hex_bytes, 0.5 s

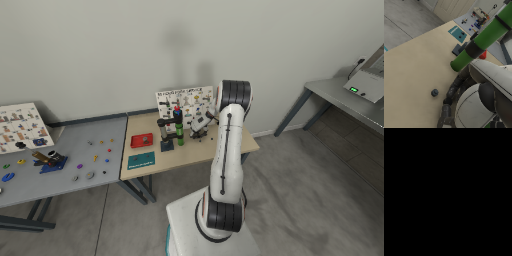R 50 762 599, 0 100 0, -95 0 -30, 6, tips 25 45 155, 25 84 156, 9 62 105, -14 57 94, -30 55 84. Base. Head -23 48. Camera 1521, 0 74 67, 100 0 0

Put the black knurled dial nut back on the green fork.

800800800800800800FFF80682C7E88047E47E78018007AF8028047B68058117C1800800800800800
